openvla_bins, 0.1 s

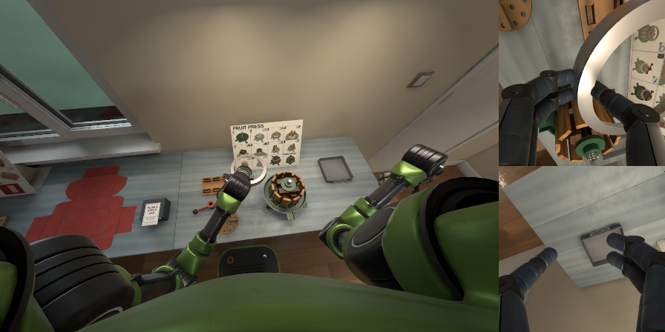R 596 72 698, 3 36 93, -98 -15 9, 55, tips 0 -37 146, 12 35 147, -12 36 147. L -17 83 792, 6 34 94, 15 -93 33, 12, tips 0 14 145, 12 -15 146, -12 -14 146. Base. Head -6 59. Camera 950, 0 -51 -86

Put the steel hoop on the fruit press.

128 128 128 128 128 128 112 128 128 128 128 128 128 128 128 128 146 130 121 129 132 136 0 128 128 128 128 128 128 128 128 128 128 128 128 128 128
